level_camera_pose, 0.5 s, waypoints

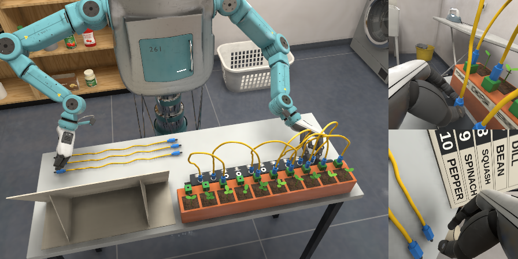R -499 933 725, -55 82 -14, 22 -3 -98, 12, tips 15 27 124, 16 66 125, 6 43 74. L 415 936 751, -1 58 -82, -100 1 3, 3, tips 14 -36 124, 15 -64 125, 7 -44 65. Base. Camera 987, -1 72 69, 100 1 0
R375733431445582486522497402012t500500500i500500500m500500500 L604734438499558418400501503003t500500500i500500500m500500500 B500500500

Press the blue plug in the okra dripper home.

R375733431445582486522497402013m500500499 L607732446492557418401502511011t501507500i500498500m500500505
